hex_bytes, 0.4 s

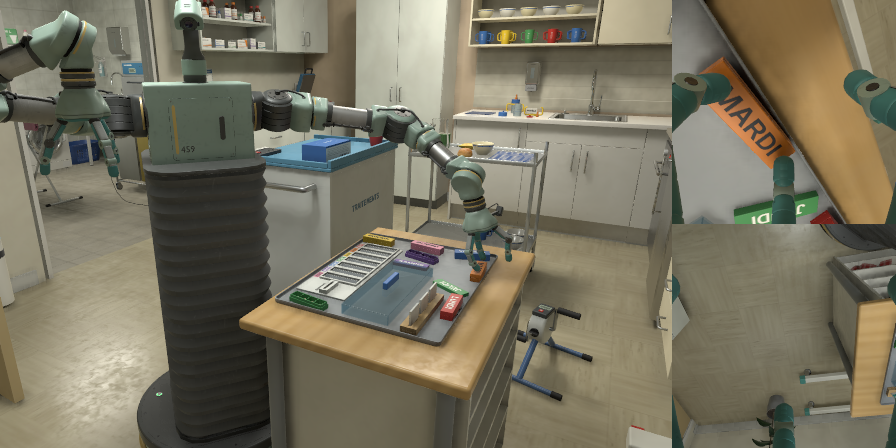R -488 192 967, 0 100 0, 93 0 37, 142, tips 0 -82 147, 71 41 147, -71 41 147. L 427 527 1281, 28 95 -14, 85 -31 -42, 85, tips 0 53 147, 42 -24 147, -42 -24 146. Base. Camera 584, 0 31 95, 100 0 0

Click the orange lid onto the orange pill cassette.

8008008008008008000008008008008008008008008008007F97D687D8008008005B0800800800800800800800800800800800800
